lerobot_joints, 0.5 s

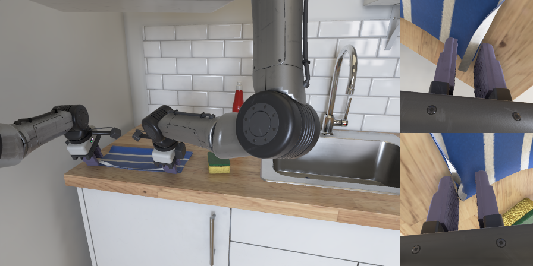R joints -29 -2 -34 107 -39 -68 154, 218 -52 934, 41 -15 -90, 80 -40 44, 22. L joints -22 9 -10 111 7 -62 87, 313 193 936, 40 -14 -90, -88 22 -43, 22. Torso joints 636. Base. Camera -470 -24 1279, 93 -15 -33, -17 -99 -1
{"right_j1.pos": -29.1, "right_j2.pos": -1.8, "right_j3.pos": -34.4, "right_j4.pos": 107.3, "right_j5.pos": -39.3, "right_j6.pos": -68.5, "right_j7.pos": 153.5, "right_grip.pos": 23, "left_j1.pos": -22.3, "left_j2.pos": 8.9, "left_j3.pos": -10.4, "left_j4.pos": 110.8, "left_j5.pos": 7.5, "left_j6.pos": -62.0, "left_j7.pos": 87.5, "left_grip.pos": 23, "t1.pos": 635.9, "forward.pos": 0.0, "left.pos": 0.0, "turn_left.pos": 0.0}

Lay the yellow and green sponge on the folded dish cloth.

{"right_j1.pos": -31.0, "right_j2.pos": -0.2, "right_j3.pos": -36.2, "right_j4.pos": 115.9, "right_j5.pos": -37.9, "right_j6.pos": -74.1, "right_j7.pos": 147.3, "right_grip.pos": 65, "left_j1.pos": -24.8, "left_j2.pos": 9.5, "left_j3.pos": -9.2, "left_j4.pos": 119.6, "left_j5.pos": 7.7, "left_j6.pos": -68.3, "left_j7.pos": 88.3, "left_grip.pos": 57, "t1.pos": 636.4, "forward.pos": -0.1, "left.pos": 0.1, "turn_left.pos": 0.0}
